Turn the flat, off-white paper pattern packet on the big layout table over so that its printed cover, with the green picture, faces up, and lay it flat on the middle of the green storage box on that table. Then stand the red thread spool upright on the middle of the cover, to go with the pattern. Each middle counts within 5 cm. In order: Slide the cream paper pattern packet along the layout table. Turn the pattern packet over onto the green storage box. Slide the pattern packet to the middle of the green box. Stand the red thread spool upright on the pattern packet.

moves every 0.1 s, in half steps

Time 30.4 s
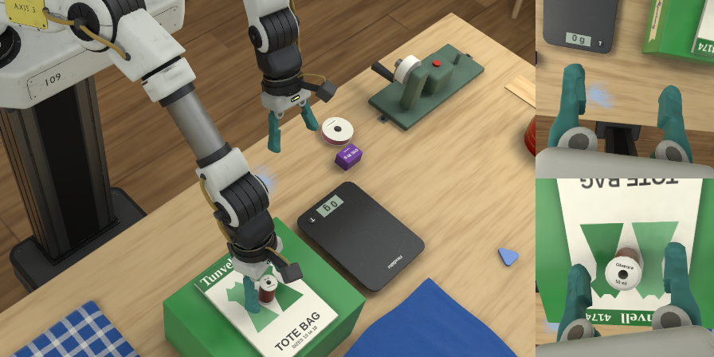C553 R523746375528594481444500417072e458655429 L533725437527591467423500436072e488617493

R493488503
R491476505
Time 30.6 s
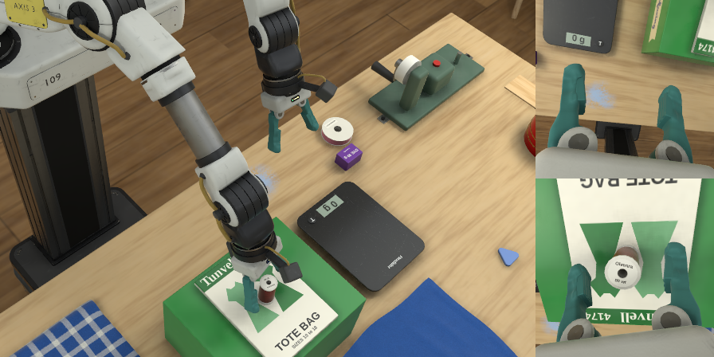C553 R523745375528594481444500417072e458654430 L533725437527591467423500436072e488617493

R486460510
R477446515
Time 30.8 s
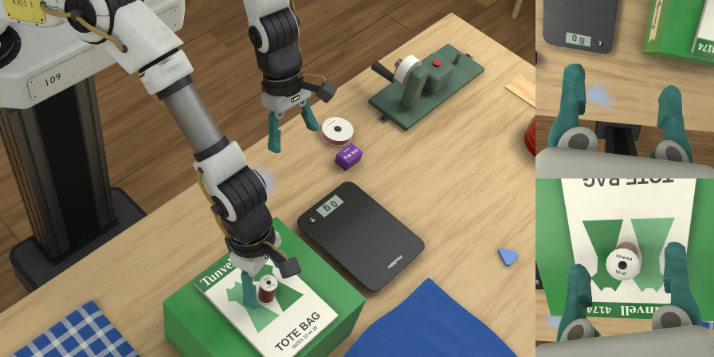C553 R522742376528594481444500417072e457651430 L533725437527591467423500436072e488617493

R462436524
R448432534
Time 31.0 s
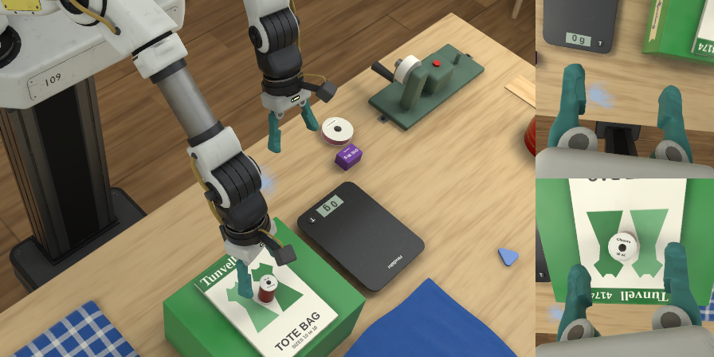C553 R519736378529594481444500417072e455644433 L533725437527591467423500436072e488617493

R439434541
R437440543
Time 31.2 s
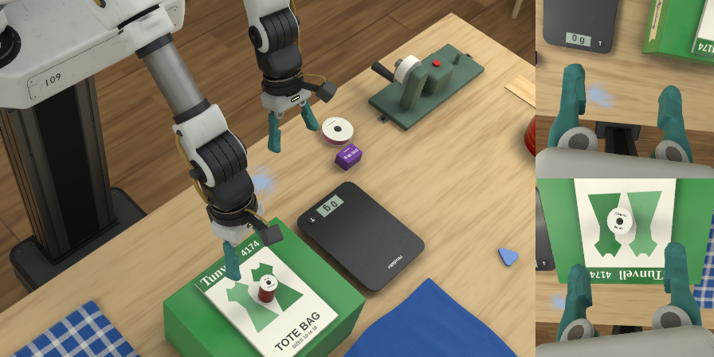C553 R515731381529594481444500417072e451635436 L533725437527591467423500436072e488617493

R446454532
R464470523
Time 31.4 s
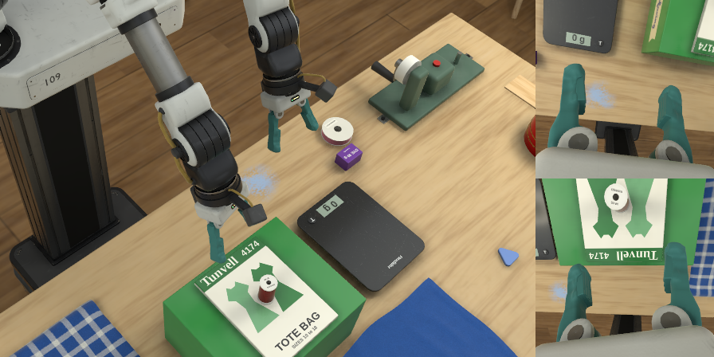C553 R508724385529594481444500417072e446629439 L533725438527591467423500436072e488617493

R482486511
hold
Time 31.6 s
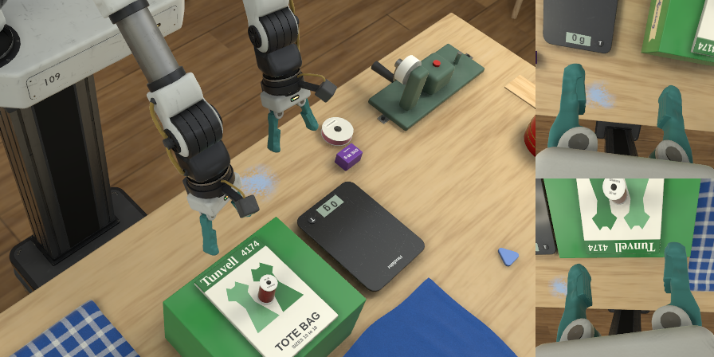C553 R506723387529594481444500417072e445627440 L533725437527591467423500436072e488617493

hold
hold
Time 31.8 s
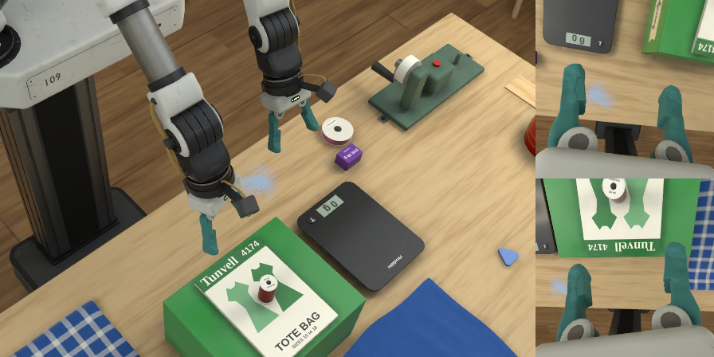C553 R506723387528594481444500417072e445627440 L533725437527591467423500436072e488617493

hold
hold
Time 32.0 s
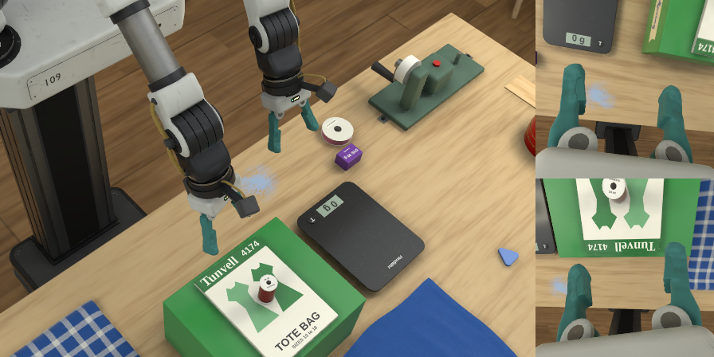C553 R506723387528594481444500417072e445627440 L533725437527591467423500436072e488617493

hold
hold
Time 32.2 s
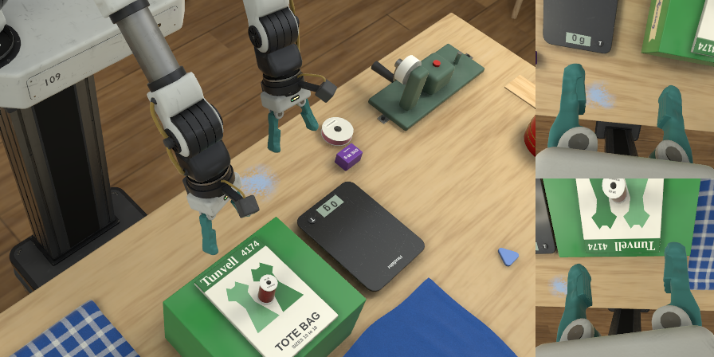C553 R506723387528594481444500417072e445627440 L533725437527591467423500436072e488617493

hold
hold
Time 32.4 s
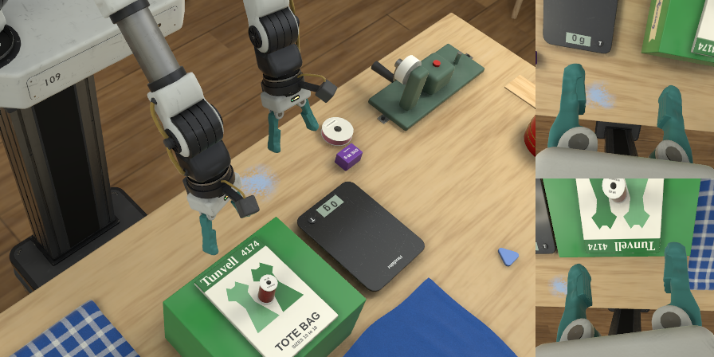C553 R506723387528594481444500417072e445627440 L533725437527591467423500436072e488617493

hold
hold
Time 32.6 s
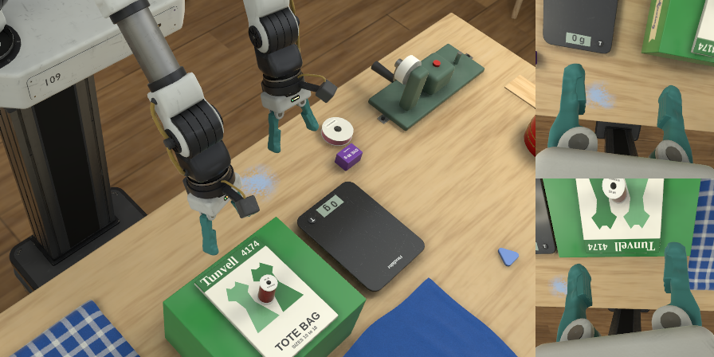C553 R506723387528594481444500417072e445627440 L533725437527591467423500436072e488617493

hold
hold
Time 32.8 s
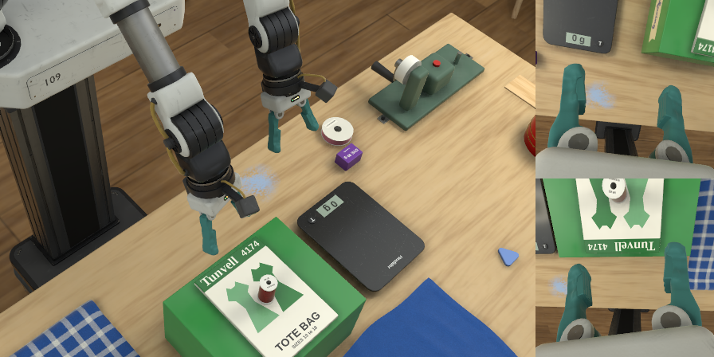C553 R506723387528594481444500417072e445627440 L533725437527591467423500436072e488617493

done
